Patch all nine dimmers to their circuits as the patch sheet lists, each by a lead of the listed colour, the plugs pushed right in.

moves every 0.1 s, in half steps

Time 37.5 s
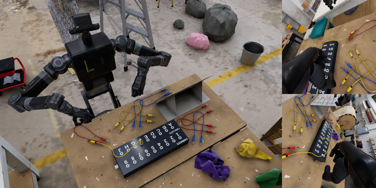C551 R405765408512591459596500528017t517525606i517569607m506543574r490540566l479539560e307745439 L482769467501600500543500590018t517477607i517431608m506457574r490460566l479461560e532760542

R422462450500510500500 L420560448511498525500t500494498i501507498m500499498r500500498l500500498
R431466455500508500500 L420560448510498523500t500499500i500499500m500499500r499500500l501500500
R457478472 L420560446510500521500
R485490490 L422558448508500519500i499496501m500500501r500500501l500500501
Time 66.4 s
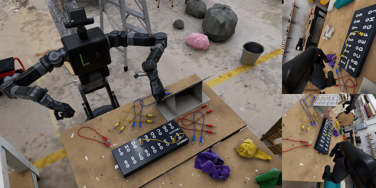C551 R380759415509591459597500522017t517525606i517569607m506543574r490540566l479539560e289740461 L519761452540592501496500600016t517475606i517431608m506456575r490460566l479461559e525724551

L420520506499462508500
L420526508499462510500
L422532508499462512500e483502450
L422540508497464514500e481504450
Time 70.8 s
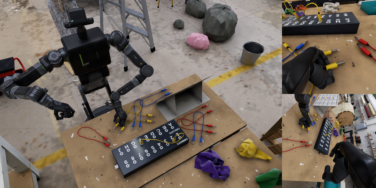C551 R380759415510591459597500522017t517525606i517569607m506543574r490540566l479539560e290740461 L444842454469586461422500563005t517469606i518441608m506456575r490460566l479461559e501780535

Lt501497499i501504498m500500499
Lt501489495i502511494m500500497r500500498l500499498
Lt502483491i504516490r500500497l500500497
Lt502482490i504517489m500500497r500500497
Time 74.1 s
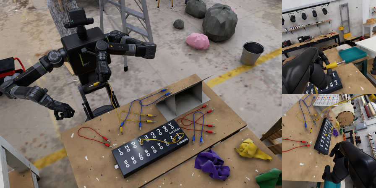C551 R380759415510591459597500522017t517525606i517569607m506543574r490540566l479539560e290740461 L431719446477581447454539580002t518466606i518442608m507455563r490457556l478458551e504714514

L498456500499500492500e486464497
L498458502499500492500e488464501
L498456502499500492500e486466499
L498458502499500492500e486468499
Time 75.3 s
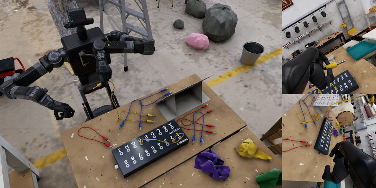C551 R380759415510591459597500522017t517525606i517569607m506543574r490540566l479539560e290740461 L439722444502588453465545582002t518466606i518442608m507455563r490457556l478458551e502707515

L582602491520494466500e528524519
L589590491523494467500e528524521
L595584490525494469500e526522521
L599580489527494471500
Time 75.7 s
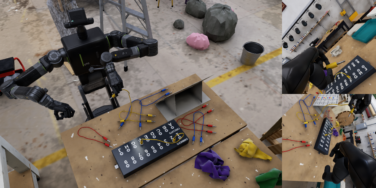C551 R380758415510591459597500522017t517525606i517569607m506543574r490540566l479539560e290740461 L458741442524592468471538588002t518466606i518442608m507455563r490457556l478458551e507712519

L603576487529496473500
L607578487531496475500
L611576486532496477500
L615574488530496481500e516522516
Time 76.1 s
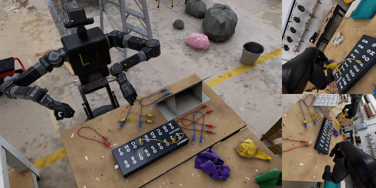C551 R380759415510591459597500522017t517525606i517569607m506543574r490540566l479539560e289740461 L480757440540591490474522594002t518466606i518442608m507455563r490457556l478458551e512717523

L615574488528498483500e516518518
R500496504 L617574488526500483500e514522515
L617576486522500484500e511528511
L615576486518500484500e506532503
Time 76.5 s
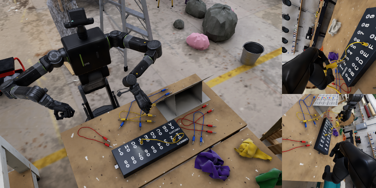C551 R380758415510591459597500522017t517525606i517569607m506543574r490540566l479539560e289740461 L504772437550586506474508596002t518466606i518442608m507455563r490457556l478458551e514722526

L615580486516502482500e504532502
L611580486514502480500
L609586486512502477500
L597592488509502475500
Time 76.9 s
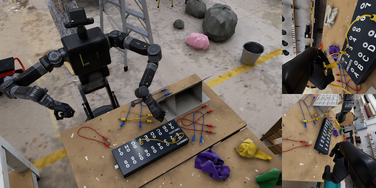C551 R380758415510591459597500522017t517525606i517569607m506543574r490540566l479539560e289740461 L527789435562577515476501597002t518466606i518442608m507455563r490457556l478458551e514729525

L585600489509502471500
L560598494506502477500e477556476
L536590496e477548476
L514560499e484532486
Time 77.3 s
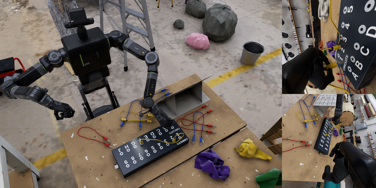C551 R380758415510591459597500522017t517525606i517569607m506543574r490540566l479539560e289740461 L539808433571568518476499597002t518466606i518442608m507455563r490457556l478458551e510740520

L502528500e494522497
Le498506498
hold
hold
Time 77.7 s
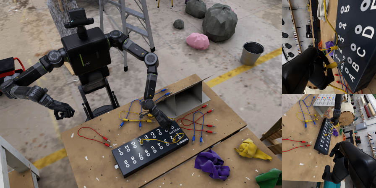C551 R380758415510591459597500522017t517525606i517569607m506543574r490540566l479539560e289740461 L539810433571568517477500597002t518466606i518442608m507455563r490457556l478458551e509742519

hold
hold
hold
hold
hold
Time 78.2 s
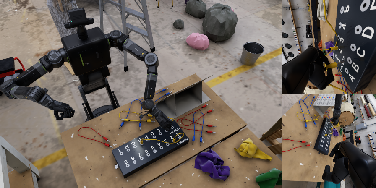C551 R380758415510591459597500522017t517525606i517569607m506543574r490540566l479539560e289740461 L539810433571568517477500597002t518466606i518442608m507455563r490457556l478458551e509742519

L502500502501500492500
L502504502503500486500
L500510502502500482500
L500508502502500482500
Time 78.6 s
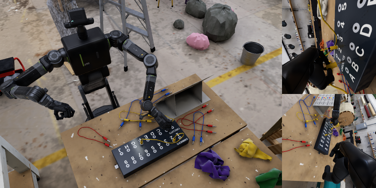C551 R380758415510591459597500522017t517525606i517569607m506543574r490540566l479539560e289740461 L539811433576562518477501597002t518466606i518442608m507455563r490457556l478458551e508744518

L498510502
L500510502
L500510502
L500508502
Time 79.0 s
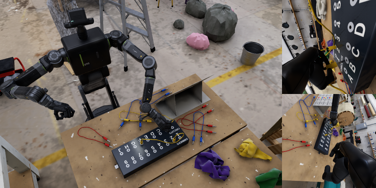C551 R380758415510591459597500522017t517525606i517569607m506543574r490540566l479539560e289740461 L539813433579558518477501597002t518466606i518442608m507455563r490457556l478458551e506746516

L498508502
L498506502
L494504501
L490502501
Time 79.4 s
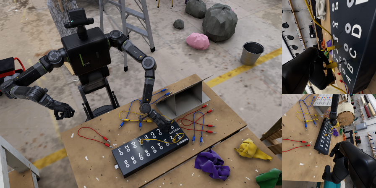C551 R380758415510591459597500522017t517525606i517569607m506543574r490540566l479539560e289740461 L539815433579558518477501597002t518466606i518442608m507455563r490457556l478458551e505747516

L492500501
hold
hold
hold
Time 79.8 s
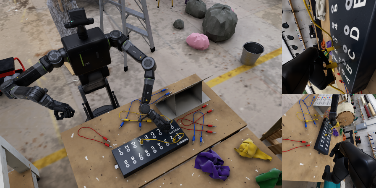C551 R380758415510591459597500522017t517525606i517569607m506543574r490540566l479539560e289740461 L538815432579558518477501597002t518466606i518442608m507455563r490457556l478458551e505747516

hold
hold
hold
hold
L492506501499500506500
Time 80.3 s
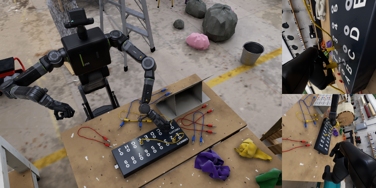C551 R380758415510591459597500522017t517525606i517569607m506543574r490540566l479539560e289740461 L538815432579558518477501597002t518466606i518442608m507455563r490457556l478458551e505747516

L486516501497500514500
L488528501496500519500
L494534505496500519500
L498540504
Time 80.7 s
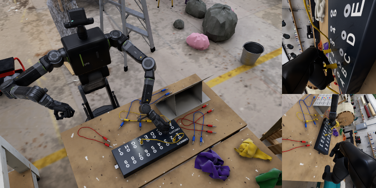C551 R380758415510591459597500522017t517525606i517569607m506543574r490540566l479539560e289740461 L535819432573566517477501597003t516466606i518442608m507455563r490457556l478458551e505749516

L499540506
L500536504
hold
L500518504
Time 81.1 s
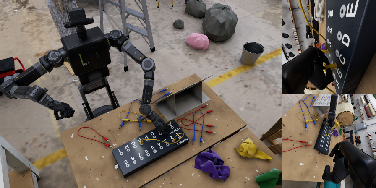C551 R380758416510591459597500522017t517525606i517569607m506543574r490540566l479539560e289740461 L535822432572568516477502597003t516466606i518441608m507455563r490457556l478458551e504751516

hold
hold
L500510504t504485492i504516490r500501501l500500501
L500502504t503494498i502506495m500501505r500502503l501501503
L500498502502500502500t502504499i500494498m500500506r500501505l501502507
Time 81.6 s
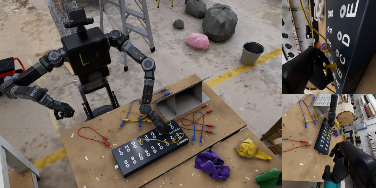C551 R380758415510591459597500522017t517525606i517569607m506543574r490540566l479539560e290740461 L535822432572568516477501597002t516466606i518441608m507456564r490458557l478459552e505751517

L496490500t501508501i499490499m500502508r500501506l500502504
L482468498t501509502i498489501m499500507e504476496
L465440496500500502500t500507501i499494501r500500503l500500502e508460495
L457416494497502510500t500502500r500500502e519448506
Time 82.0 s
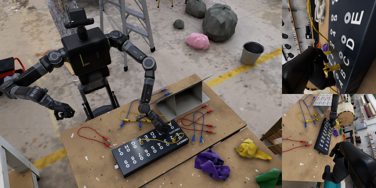C551 R380759415510591459597500522017t517525606i517569607m506543574r490540566l479539560e289740461 L531817431571569516477500597017t517475607i517430608m506456574r490459563l478461557e506746516

L461400496496504521500m500500501r500500502e528442521
L475390507495506527500i500501500l501500502e538434534
L486390520495510529500r500501501
L500394536495514527500r500501501
